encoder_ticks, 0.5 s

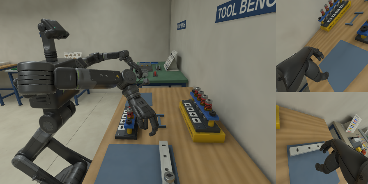R joints 117 45 -119 93 68 -78 95, 571 -319 996, 0 0 -100, 72 -70 0, 45, tips 15 17 124, 23 77 125, 6 77 125, -10 40 66, -21 39 60. L joints 130 84 -120 105 93 -59 4, 456 417 1022, 0 0 -100, -96 29 -1, 50, tips 15 -14 124, 24 -80 125, 6 -80 125, -10 -40 66, -21 -39 60. Torso joints 281. Base. Camera 591 -853 1359, -9 93 -35, 100 8 -4
3379,2559,689,3110,2826,1160,3127,45,15,17,124,23,77,125,6,77,125,-10,40,66,-21,39,60,3530,3008,686,3246,3104,1376,2094,50,15,-14,124,24,-80,125,6,-80,125,-10,-40,66,-21,-39,60,281,0,0,2048

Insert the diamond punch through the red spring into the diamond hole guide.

3311,2582,684,2862,2848,1300,2913,46,15,17,124,23,77,125,6,77,125,-10,41,65,-21,39,59,3530,3008,686,3246,3105,1375,2094,50,15,-14,124,24,-80,125,6,-80,125,-10,-40,66,-22,-39,60,280,0,0,2048
